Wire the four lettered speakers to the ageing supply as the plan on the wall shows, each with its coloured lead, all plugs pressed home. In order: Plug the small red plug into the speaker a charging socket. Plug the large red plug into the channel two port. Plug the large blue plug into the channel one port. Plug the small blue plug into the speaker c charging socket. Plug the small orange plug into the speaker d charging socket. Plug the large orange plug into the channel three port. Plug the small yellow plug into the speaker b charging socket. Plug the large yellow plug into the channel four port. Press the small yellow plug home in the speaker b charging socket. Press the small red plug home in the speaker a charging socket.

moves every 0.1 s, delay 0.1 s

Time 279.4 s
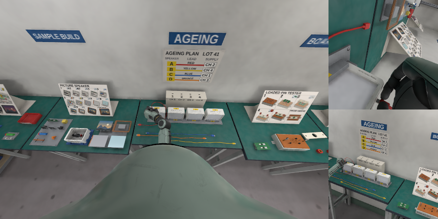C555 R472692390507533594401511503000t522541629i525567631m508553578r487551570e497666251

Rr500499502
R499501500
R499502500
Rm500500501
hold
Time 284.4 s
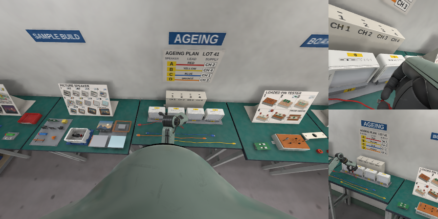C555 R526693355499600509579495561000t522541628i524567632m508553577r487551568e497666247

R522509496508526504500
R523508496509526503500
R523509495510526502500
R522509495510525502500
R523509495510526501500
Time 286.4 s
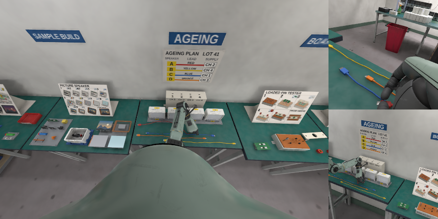C555 R565716351539592505517498401000t522542628i524567631m508554576r487551567e511652296

R512513501500509502500
R512511501500504501500
R511508501
R509505501
R505502501t501504498
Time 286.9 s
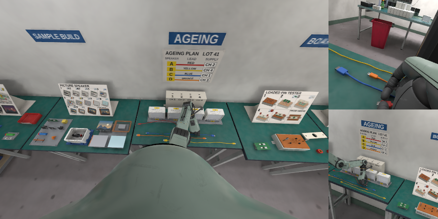C555 R571723351538593498501498400000t522542628i524567631m508554576r487551567e518643306

R503502500
Rt501505498i501494497
hold
hold
hold
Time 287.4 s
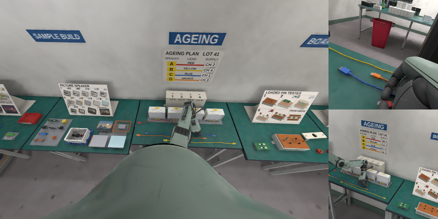C555 R573723351537593499502498400000t522542628i525567631m508554576r487551567e519642307

hold
R500500500
hold
hold
hold
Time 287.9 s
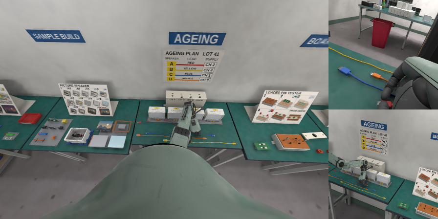C555 R573723351537593499502498400000t522542628i525567631m508554576r487551567e519643307

hold
Rt501502499i501497499
Rt500501500i500499500
Rt500499500i500501500
hold
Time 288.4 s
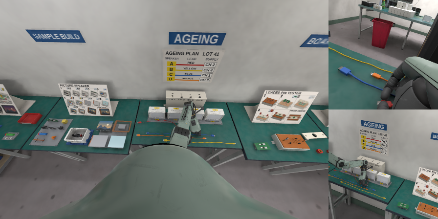C555 R573723351537593499502498400000t522542628i525567631m508554576r487551567e519643307

Rt500498500i500502500
Rt500496500i499506500m500499504r500499503
Rt500493501i499508500m500500507r500497507
Ri499507500m500500507r500498509
Rt500498501m500500507r500498507
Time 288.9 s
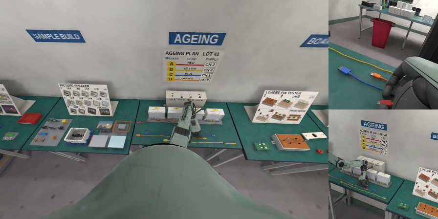C555 R573723351537593499502498400009t522536628i524574631m508554581r487549572e519642307

Ri500502499m500499506r500500505
Rt500501500m500499505r500500503
Rr500500502
Rm500500502
Rr500500501
